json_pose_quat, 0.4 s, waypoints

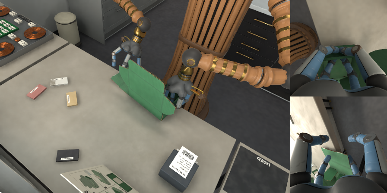R 511 -269 11, 56 -8 -82, -33 89 -31, 90, tips 0 -55 179, 55 0 179, 0 55 178, -55 0 179. L 598 124 58, 18 1 -98, 78 61 15, 9, tips 0 14 177, 13 2 177, -2 -14 177, -15 -2 176. Base. Camera 1225 288 871, -56 -29 -78, -57 82 10
{"right": {"position": [0.511, -0.269, 0.011], "rotation": [0.280, -0.206, 0.932, -0.104], "gripper": 0.090, "thumb": [0.000, -0.055, 0.179], "index": [0.055, 0.000, 0.179], "middle": [0.000, 0.055, 0.178], "ring": [-0.055, 0.000, 0.179]}, "left": {"position": [0.598, 0.124, 0.058], "rotation": [0.077, 0.441, 0.893, 0.044], "gripper": 0.009, "thumb": [0.000, 0.014, 0.177], "index": [0.013, 0.002, 0.177], "middle": [-0.002, -0.014, 0.177], "ring": [-0.015, -0.002, 0.176]}, "base": [0.000, 0.000, 0.000]}

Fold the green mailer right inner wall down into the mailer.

{"right": {"position": [0.514, -0.272, 0.054], "rotation": [0.290, -0.206, 0.928, -0.107], "index": [0.055, 0.000, 0.178], "middle": [0.000, 0.055, 0.179], "ring": [-0.055, 0.000, 0.178]}, "left": {"position": [0.598, 0.123, 0.053], "rotation": [0.077, 0.442, 0.893, 0.043], "gripper": 0.000, "thumb": [-0.004, -0.007, 0.163], "index": [-0.012, -0.014, 0.160], "middle": [0.015, 0.012, 0.159], "ring": [0.010, 0.015, 0.158]}}
